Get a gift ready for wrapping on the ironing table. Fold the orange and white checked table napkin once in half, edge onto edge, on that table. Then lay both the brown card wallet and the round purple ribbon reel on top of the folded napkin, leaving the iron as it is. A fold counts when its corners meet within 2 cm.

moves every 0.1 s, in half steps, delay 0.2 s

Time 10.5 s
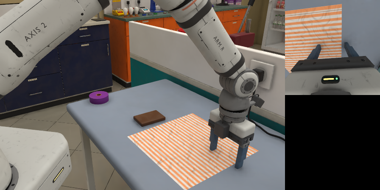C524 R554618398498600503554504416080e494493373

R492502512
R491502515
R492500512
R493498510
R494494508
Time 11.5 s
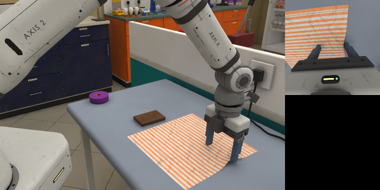C524 R552615402498600504554505416080e491491375

R492486512
R492488512
R492492512
R492494512
R492496512
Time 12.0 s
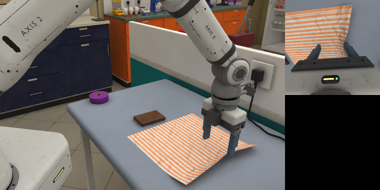C524 R550612405498600504554505416080e489489376

R493498510500500500486
R499500502
R506500492500500500473
R509502485
R509502485500500500477
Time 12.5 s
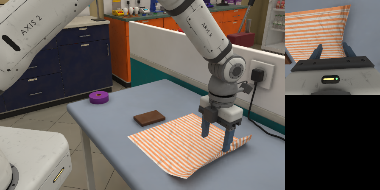C524 R549612406498600504554505416060e489489376

R509500485
R509500485500500500481
R509500485
R509500486500500500481
R509500486
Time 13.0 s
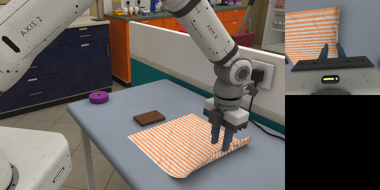C524 R552612402497600504554505416024e490489374

R509500485500500500485
R509500486
R507500490
R503500493
hold
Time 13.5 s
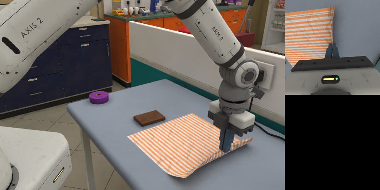C524 R554612399497600504554505416002e491490373

hold
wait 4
R493474510498500499500
R485448522496500498500
R477432536500500500500
R470438546506500505500
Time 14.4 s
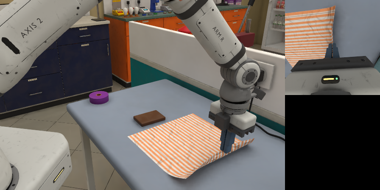C524 R554609399498600504554504416002e489487373

R465448557514500509500
R457458568516500512500
R449468578518500513500
R448474584520500514500
R447478586519500511500
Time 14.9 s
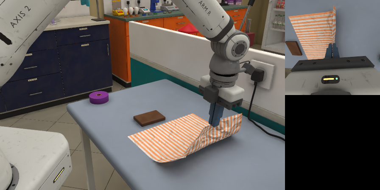C524 R545596413492599512553514416002e481481376

R449480587517500510500
R450496585515500509500
R454516580512500508500
R461542570498500499500
R468556556485500491500
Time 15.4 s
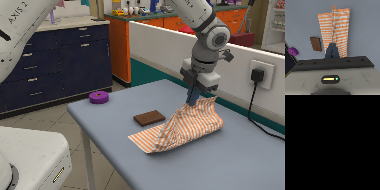C524 R532592434484595526551530420002e478481382

R475566535476500485500
R486564516473500481500
R493554501472500480500
R495538497471500482500
R496520498482500487500
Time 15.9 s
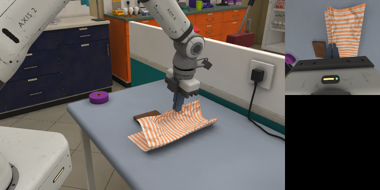C524 R526607444493599510553512416002e476487395

R498506499492500494500
hold
hold
hold
hold
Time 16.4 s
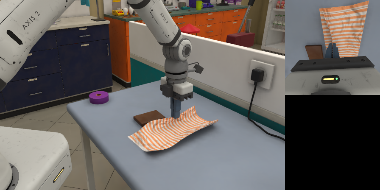C524 R525611444501600499554499416002e474488398

hold
hold
R501500498500500500520
hold
hold
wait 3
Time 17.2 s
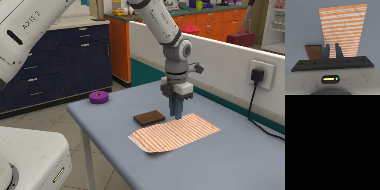C524 R525611444500600499554499416022e474488398

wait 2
R485472508500500500538
R467450518500500500540
R435454531500504500540
R409486539502510501540
R405514539502512501540
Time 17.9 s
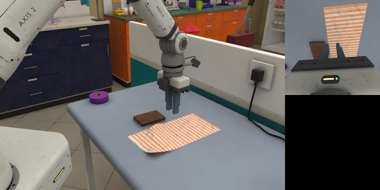C524 R519604447501600499553499415033e469484397

R421528532502508501534
R451536519499504502500
R478540510499502502500
R495526502
hold
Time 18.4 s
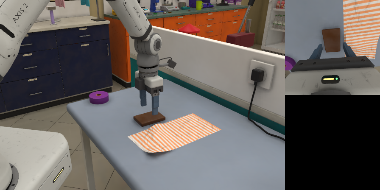C524 R503610454500600499547499412076e463484403

hold
hold
hold
R502510501
R502522501
R502528501500498500500
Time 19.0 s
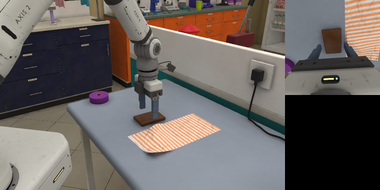C524 R502612453500600500547500412076e463485404

R500526500
R498516499
hold
R500500500
R500500500500500500473
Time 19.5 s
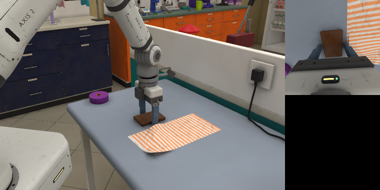C524 R503617453500600500548500412076e465488406

hold
hold
hold
hold
hold
R500496500
